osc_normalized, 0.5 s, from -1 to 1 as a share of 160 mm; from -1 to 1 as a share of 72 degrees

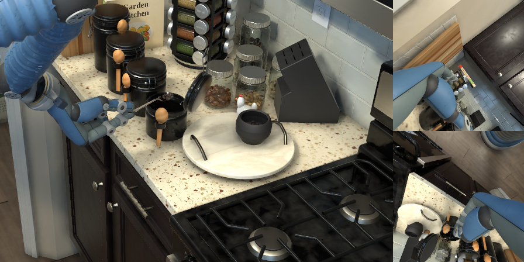R 698 -12 1032, 99 10 -7, -8 12 -99, 0, tips 27 63 198, 31 85 200, 11 72 101, -19 69 90. L 702 307 1175, 73 -68 -1, -68 -73 -9, 154, tips 26 17 196, 37 -167 199, 7 -168 200, -22 -169 194. Camera 128 -1282 1891, 44 71 -55, 87 -50 5

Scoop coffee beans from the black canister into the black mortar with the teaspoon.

[0.052, -0.491, 0.107, 0.002, -0.002, -0.031, 1.00, 0.000, 0.000, 0.000, 0.000, 0.000, 0.000, 0.000, 0.000, 0.000, 0.000, 0.000, 0.000, 0.000, -0.004, 0.001, 0.000, 0.000, 0.000, -1.00, 0.000, 0.000, 0.000, 0.000, 0.000, 0.000, 0.000, 0.000, 0.000, 0.000, 0.000, 0.000]
